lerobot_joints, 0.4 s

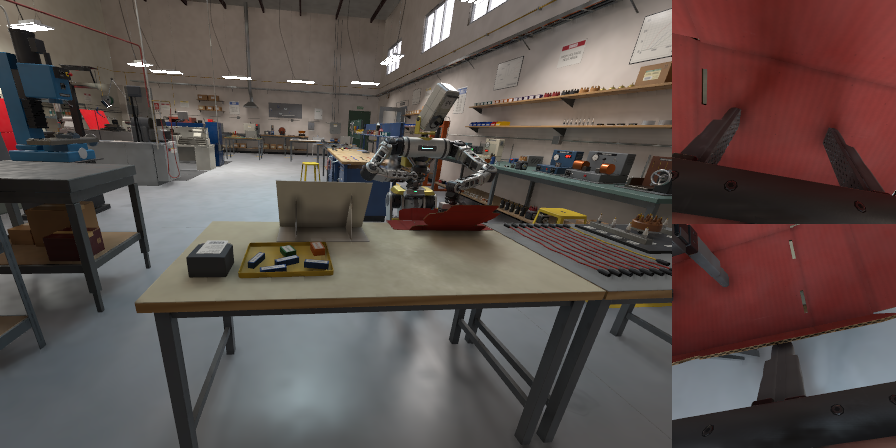R joints 60 36 -109 137 11 -93 107, 312 -95 56, 59 5 -81, 4 -100 -4, 0. L joints 67 17 -91 81 69 -80 68, 446 36 15, 1 0 -100, 1 -100 0, 88. Torso joints 441. Base. Camera 1845 -714 485, -94 9 -32, 8 100 5
{"right_j1.pos": 59.7, "right_j2.pos": 36.1, "right_j3.pos": -109.4, "right_j4.pos": 137.3, "right_j5.pos": 10.8, "right_j6.pos": -93.3, "right_j7.pos": 106.6, "right_grip.pos": 0, "left_j1.pos": 66.9, "left_j2.pos": 16.6, "left_j3.pos": -90.7, "left_j4.pos": 81.4, "left_j5.pos": 68.7, "left_j6.pos": -79.6, "left_j7.pos": 67.8, "left_grip.pos": 80, "t1.pos": 441.3, "forward.pos": 0.0, "left.pos": 0.0, "turn_left.pos": 0.0}

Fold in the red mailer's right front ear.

{"right_j1.pos": 64.0, "right_j2.pos": 61.6, "right_j3.pos": -121.3, "right_j4.pos": 138.8, "right_j5.pos": 1.6, "right_j6.pos": -58.1, "right_j7.pos": 103.8, "right_grip.pos": 0, "left_j1.pos": 65.9, "left_j2.pos": 16.5, "left_j3.pos": -91.3, "left_j4.pos": 80.4, "left_j5.pos": 68.3, "left_j6.pos": -78.4, "left_j7.pos": 66.8, "left_grip.pos": 80, "t1.pos": 440.5, "forward.pos": -0.1, "left.pos": 0.0, "turn_left.pos": 0.0}
